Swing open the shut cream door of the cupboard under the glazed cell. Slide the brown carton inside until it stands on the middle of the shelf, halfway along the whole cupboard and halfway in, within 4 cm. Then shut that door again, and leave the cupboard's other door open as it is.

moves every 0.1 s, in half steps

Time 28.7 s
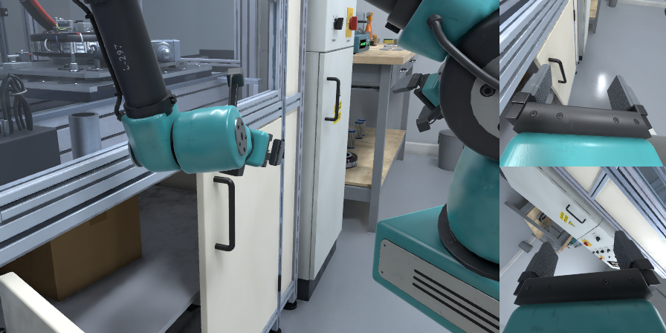C517 R601542534454525585426436480094 L504548446526528592594513470094

hold
R492504497498500503500 L501498498497500500500
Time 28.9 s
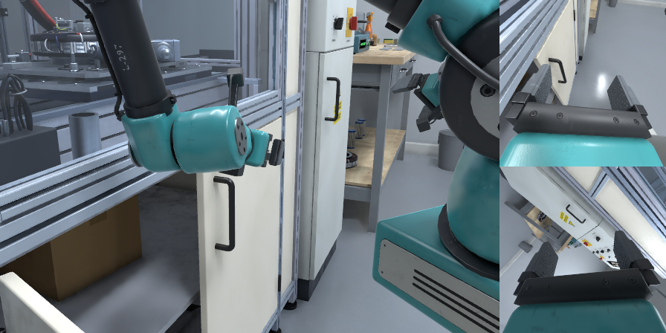C517 R601542534454526585426435480094 L504548446526529592594513470094

R483508493493500510496 L501496498494502501500
R470516486487500518500 L501492496492502501500
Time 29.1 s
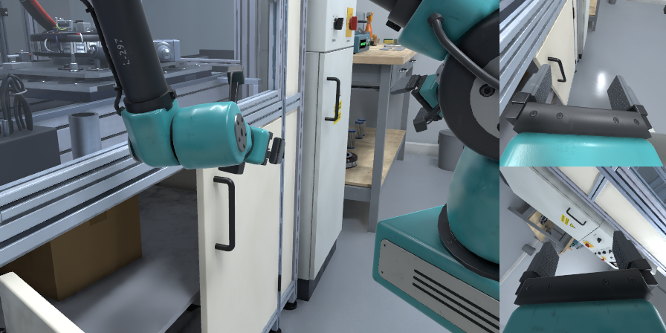C517 R599543533453526584430431482090 L504547446526531591594513469094

R459522478481502523497 L500488493489502502500
R450528474479502527500 L501484491485502504500
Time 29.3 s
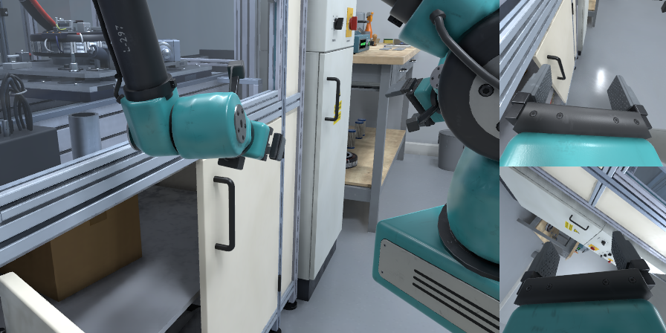C517 R595545531452528583434426487088 L504546445527534590594512468094

R447530474477502528497 L501480491481504506500
R447530474475502529500 L501478491477504505500
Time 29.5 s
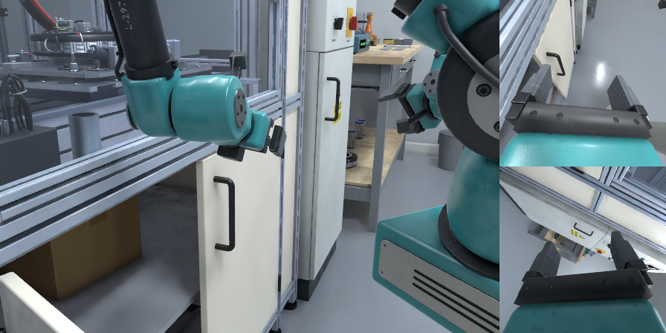C517 R588549528449530580445417496085 L504544444527543586593511465094

R446528472475502529497 L499478487475502507500
R448528470474502526500 L499480487477502508500
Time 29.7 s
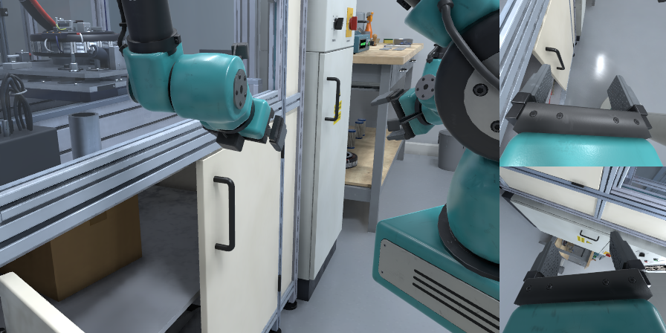C517 R582552524446532578454411505082 L504541442526551582593511464094

R446530472474504526497 L498480486477500508500
R445532471474504526500 L496480488476500510500
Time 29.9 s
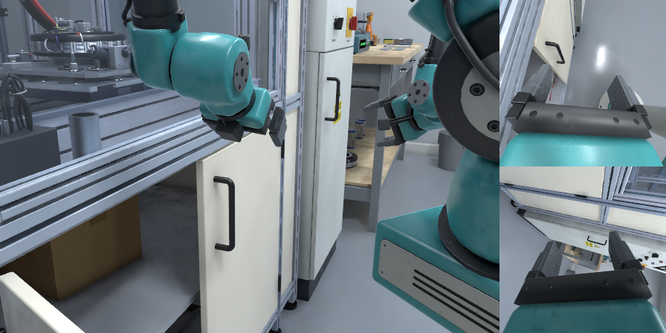C517 R576556521444535575463408515079 L504539441525559577592510463094

R446530472474504526497 L496482488476500513500
R446530472473504525500 L493482490478498514500
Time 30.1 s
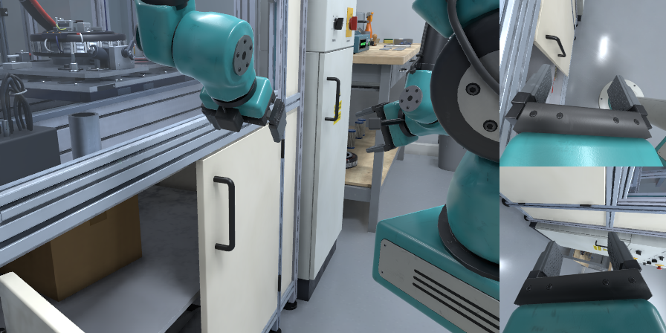C517 R572558519442536573470407522076 L504538440523565573592511462094

R445530471473504525497 L491484489479496512500
R445530471471506524500 L490484490480494515500
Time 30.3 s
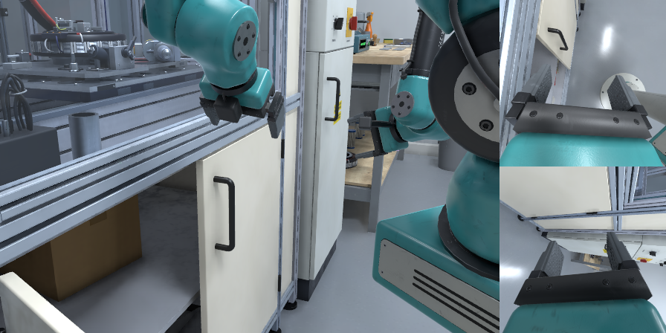C517 R565562515440539570482408535073 L502536438517573566592512463094

R446530472471506524497 L487486494481494516500
R445530471471506524500 L485486494483494517500
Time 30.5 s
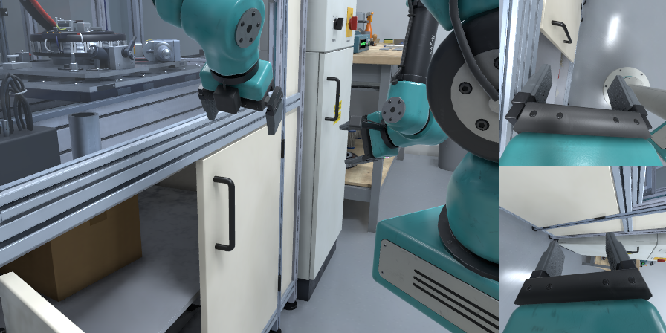C517 R559566512438541567491411545070 L501534438511578562592516464094

R445530471469506522497 L483486496483492517500
R445530471470508521500 L481486496486492520500
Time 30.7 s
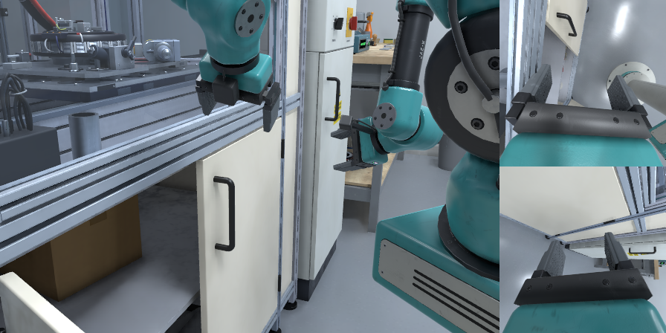C517 R553569508436543564499417556067 L499532437504582557592520465094

R445530471470508521497 L481488499488490521500
R443530469470508521500 L480488500488490521500
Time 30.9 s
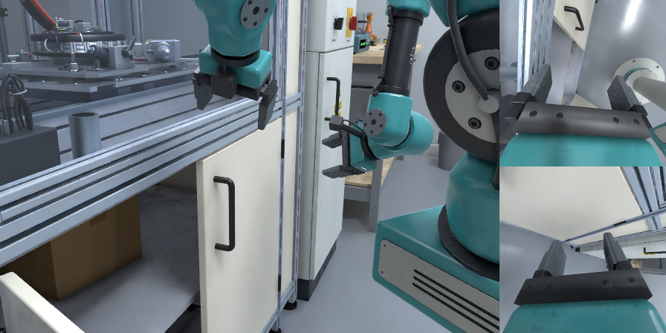C517 R547572505435545561507424564064 L497531437495585553591525468094

R445530471469508520497 L482488502489490522500
R443530469469508520500 L480490503492490521500
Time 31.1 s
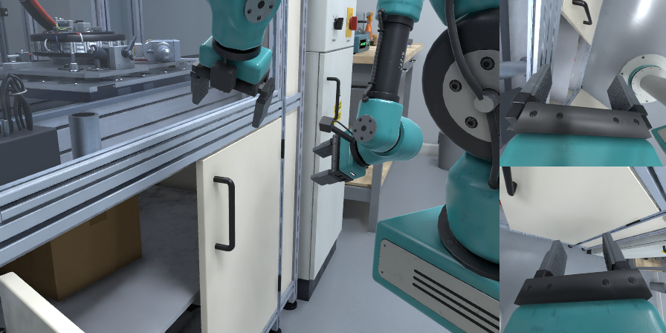C517 R540575502433547557515433573061 L495530437487586549590531470094

R445530471468510517497 L482490504494490523500
R445530471468510517500 L482492504495488524500
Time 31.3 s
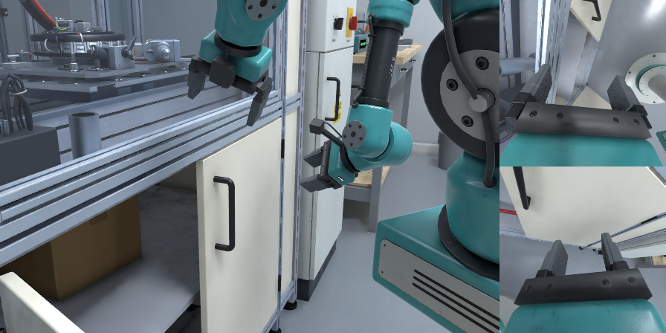C517 R534579498432550554522443579058 L493529438477585547588538473094

R445530471468510517497 L484492506498488523500
R445530471468510517500 L488494506499490522500
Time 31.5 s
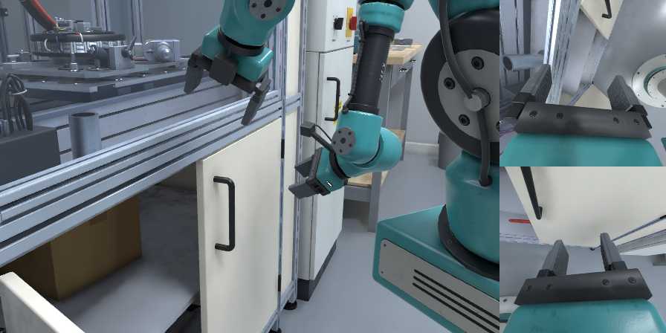C517 R528582495431552551529455585055 L491528438468583545586545476094

R443532469467512516497 L489494505499492522500
R445532471468512514500 L491496506500494520500
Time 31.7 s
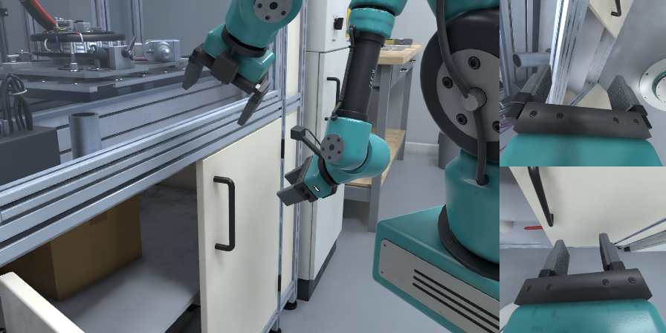C517 R522586492430554548535468588052 L490528439461581544583552478094

R442530471468512514497 L495498504501494516500
R442530471468512514500 L496500502500496510500
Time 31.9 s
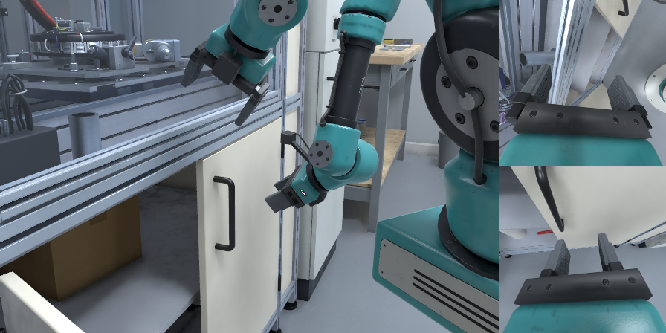C517 R516589488430556544541480589049 L489527439456578544580556480094

R438530470468512514500 L497500500501498506500
R434530482473510510500 L499500502502498504500
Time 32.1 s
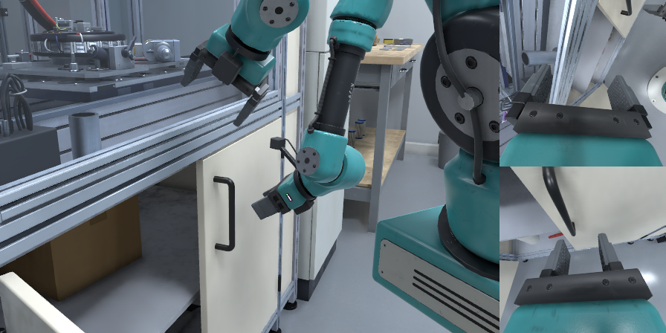C517 R509592485429557541545493589049 L489527439454577544579558481094

R429526496481508506500
R430518509
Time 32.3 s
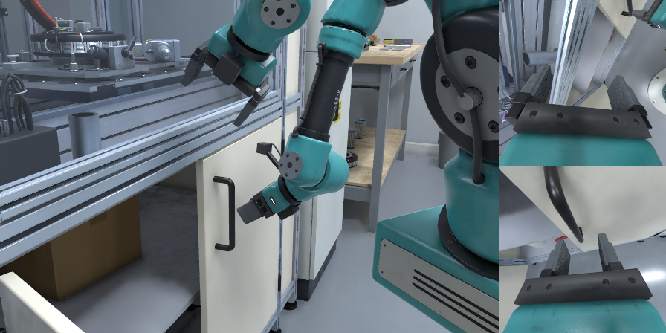C517 R501595485429559539548499588049 L489527439454577544579558482094

R435512515497500500503
R448510517
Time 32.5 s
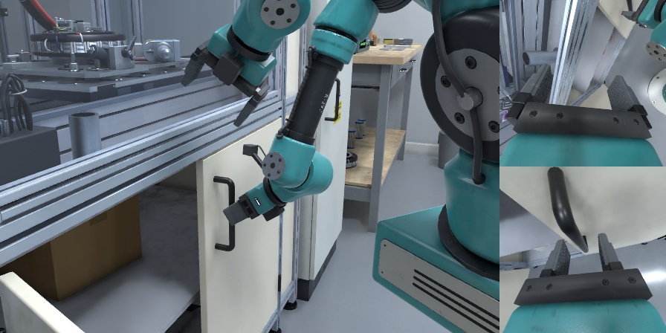C517 R494596487429559539548500588049 L489527439454577544579558482094

R461508514
R477504508500500500500
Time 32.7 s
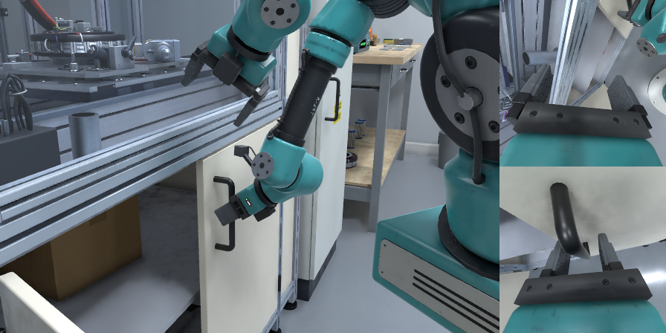C517 R490597489429559539548499588049 L489527439454577544579558482094

R492502504500500500503
R500500500500500500503
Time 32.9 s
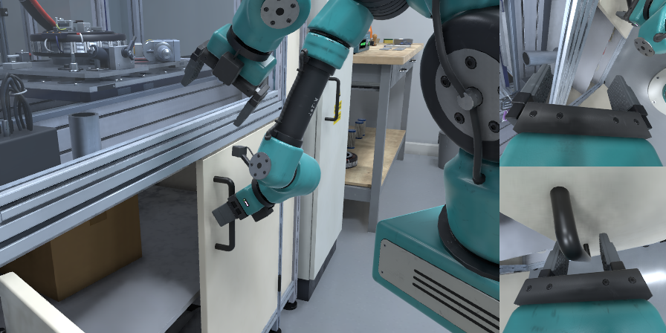C517 R490597489429559539548500588052 L489527439454577544579558482094

R500500500500500500460
R500500500500500500460
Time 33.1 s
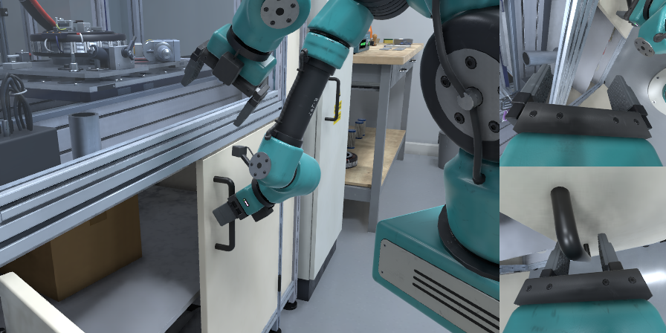C517 R490597489429559539548500588044 L489527439454577544579558482094

R500500500500500500460
R500500500500500500461
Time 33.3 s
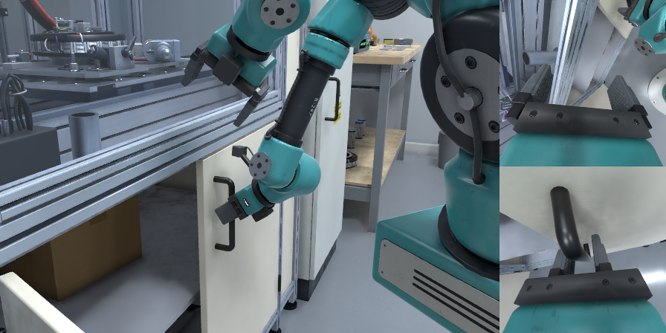C517 R490597489429559539548500588026 L489527439454577544579558482094

hold
hold
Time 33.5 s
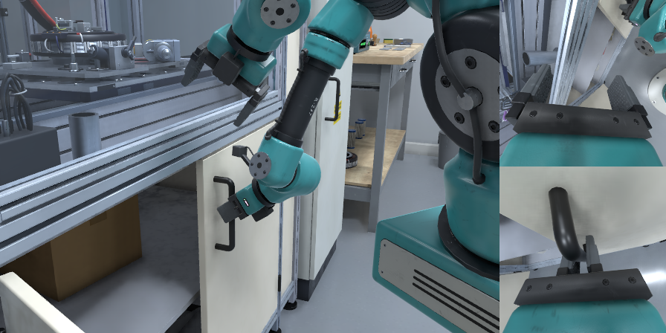C517 R490597489429559539548500588014 L489527439454577544579558482094

hold
hold
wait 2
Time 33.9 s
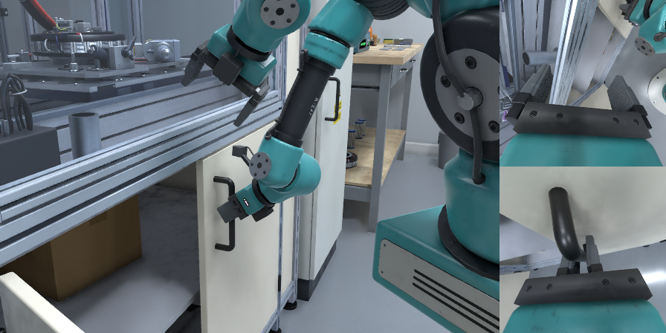C517 R490597489429559539548500588014 L489527439454577544579558482094

R512500494
R527500490500498500500
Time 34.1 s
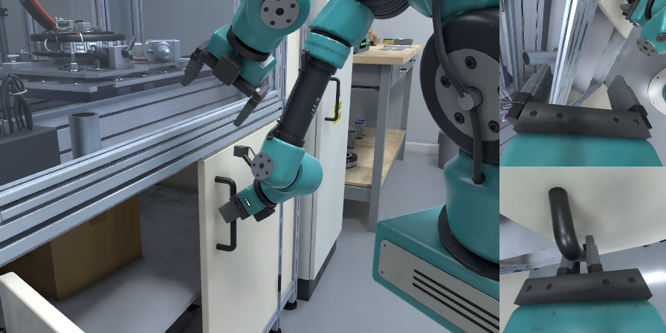C517 R492597488429559538547500588014 L489527439454577544579558482094

R552500483500496500500
R574498479500494500500
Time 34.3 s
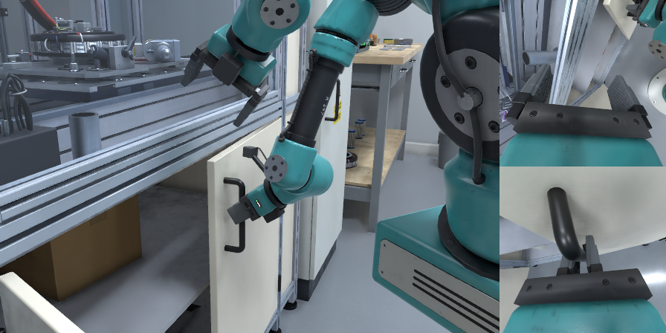C517 R496597487428559537546500589014 L489527439454577544579558482094

R592500477500494500500
R599500482500494500500
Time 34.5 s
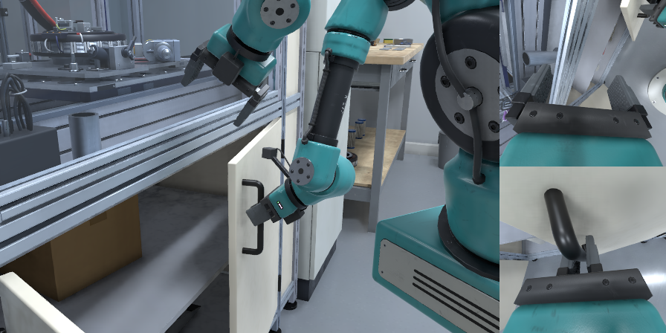C517 R506597485427558535543500590014 L489527439454577544579558482094

R603500487498492499500
R601502493498492499500
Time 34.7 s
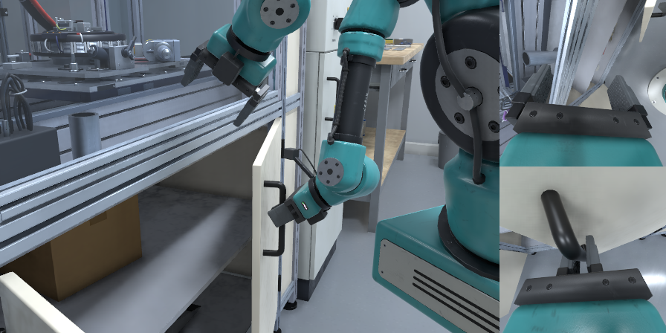C517 R520597483425558532539500592014 L489527439454577544579558482094

R602502499498492499500
R603502504498494499500 L502502501
